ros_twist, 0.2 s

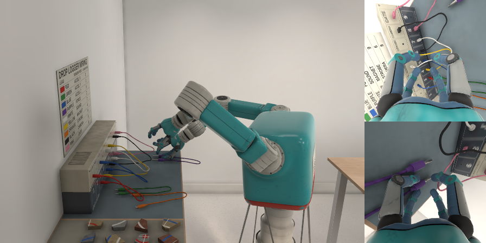R 567 12 23, 72 28 -63, 67 -50 55, 34, tips 0 -23 123, 25 0 123, 0 25 124, -23 0 122. L 516 173 162, 77 0 -64, -46 -70 -55, 34, tips 0 24 123, 23 0 123, 0 -23 123, -24 0 124. Base. Camera -111 1371 650, 37 -88 -29, -92 -39 2

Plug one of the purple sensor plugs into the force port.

right_twist: {linear: {x: 0.000, y: 0.000, z: 0.000}, angular: {x: 0.00, y: 0.00, z: 0.00}}
right_gripper: {position: 0.037}
right_thumb: {thumb_x: 0.000, thumb_y: -0.006, thumb_z: 0.001}
right_index: {index_x: 0.000, index_y: 0.000, index_z: 0.000}
right_middle: {middle_x: 0.000, middle_y: 0.000, middle_z: 0.000}
right_ring: {ring_x: -0.010, ring_y: 0.000, ring_z: 0.000}
left_twist: {linear: {x: 0.000, y: 0.000, z: 0.000}, angular: {x: 0.00, y: 0.00, z: 0.00}}
left_gripper: {position: 0.034}
left_thumb: {thumb_x: 0.000, thumb_y: 0.000, thumb_z: 0.000}
left_index: {index_x: 0.000, index_y: 0.000, index_z: 0.000}
left_middle: {middle_x: 0.000, middle_y: 0.000, middle_z: 0.000}
left_ring: {ring_x: 0.000, ring_y: 0.000, ring_z: 0.000}
cmd_vel: {linear: {x: 0.000, y: 0.000}, angular: {z: 0.00}}
